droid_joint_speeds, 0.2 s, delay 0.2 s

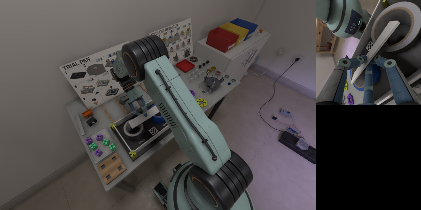R joints 2 47 81 -2 93 -1, 375 -23 111, -76 -1 -65, 65 -1 -76, 2, tips 0 -12 146, 6 5 145, -6 5 146. Torso joints 270. Base. Camera 30 163 710, 46 -38 -80, -63 -78 0

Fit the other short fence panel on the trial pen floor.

[0.01, -0.15, 0.05, 0.00, 0.07, -0.05, 0.98, 0.000, 0.000, 0.000, 0.000, 0.000, 0.000, 0.000, 0.000, 0.000, 0.000, 0.000, 0.000, 0.00]
